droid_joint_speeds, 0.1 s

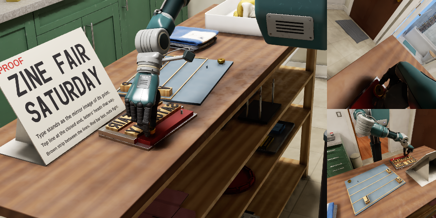R joints 85 12 -116 101 91 -28 -19, 367 167 43, 0 0 -100, -21 98 0, 19, tips 15 23 124, 15 71 125, 6 43 74, -10 40 66, -21 39 60. Torso joints 781. Base. Camera -291 1236 664, 45 -79 -41, -88 -48 -5

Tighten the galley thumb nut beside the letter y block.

[-0.24, 0.00, 0.35, -0.29, 0.64, -0.59, -1.34, 0.80, 0.000, 0.000, 0.000, 0.000, 0.000, 0.000, 0.000, 0.000, 0.000, 0.000, 0.000, 0.000, 0.000, 0.000, 0.000, 0.000, 0.000, 0.000, 0.00]
